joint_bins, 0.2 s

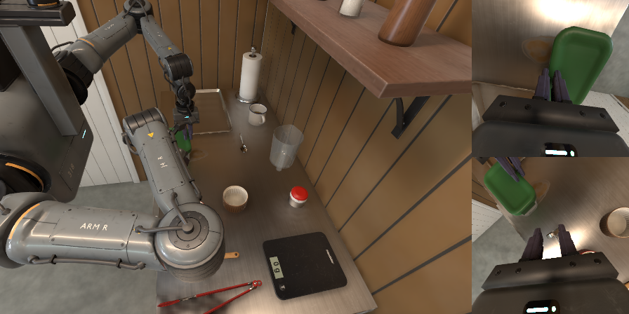R joints 93 23 -86 135 -71 -21 -40, 339 49 146, 28 47 -84, 86 -51 0, 33. L joints 117 54 -122 130 -69 7 -105, 374 245 85, 0 -6 -100, -100 -5 0, 11. Torso joints 504. Base. Camera 371 -512 735, 19 67 -72, 98 -20 7

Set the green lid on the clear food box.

128 128 128 128 128 128 128 88 128 126 129 130 128 126 131 0 128 128 128 128
